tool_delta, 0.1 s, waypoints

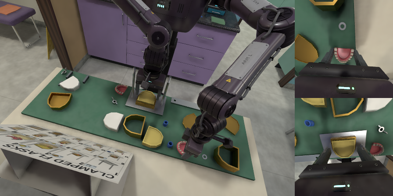R 66 527 447, 0 100 0, -97 0 24, 85. L 231 577 225, 0 100 0, -45 0 -89, 63. Base. Camera 1466, 10 77 63, 99 -12 0

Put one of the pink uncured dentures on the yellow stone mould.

R500500473 L500500500499500499486 B500500500
